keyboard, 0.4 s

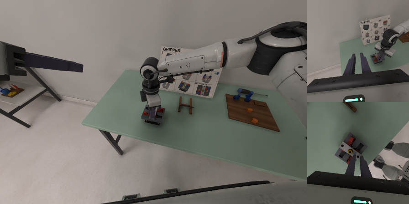R -9 437 312, 0 100 0, 25 0 -97, 17. L -233 153 281, 35 58 73, 90 0 -43, 19. Base. Head -7 48. Camera 529, 0 74 67, 100 0 0

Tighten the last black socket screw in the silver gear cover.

R> r9 q16
